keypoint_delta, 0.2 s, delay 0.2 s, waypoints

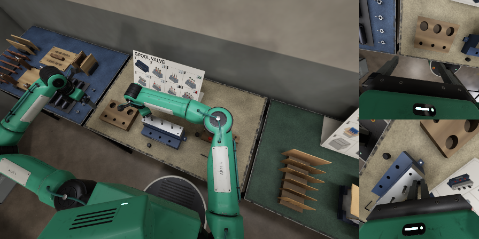R -234 808 384, 0 100 0, -52 0 85, 9. L -530 710 410, 0 100 0, 91 0 -40, 110. Base. Camera 942, -6 92 39, 100 7 0

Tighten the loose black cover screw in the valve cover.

R500506500491500506509500495 L500501501500499499500499499 B500500500
